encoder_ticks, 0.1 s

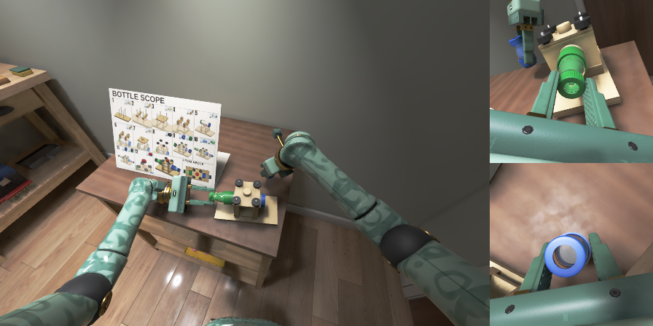R joints 50 15 -47 86 61 -91 37, 587 -60 823, 39 27 -88, 57 -82 0, 42. L joints 24 14 -3 70 136 -112 88, 469 129 825, 1 -100 -8, -83 4 -56, 30. Torso joints 299. Base. Head 3 48. Camera 160 4 1333, 67 4 -74, 5 -100 0
2613,2220,1514,3021,2746,1011,2468,42,2322,2212,2016,2847,3596,778,3047,30,299,0,0,2048,2083,2594

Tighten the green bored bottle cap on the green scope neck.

2609,2224,1520,3023,2749,1013,2473,37,2322,2212,2016,2848,3596,778,3047,25,299,0,0,2048,2083,2594
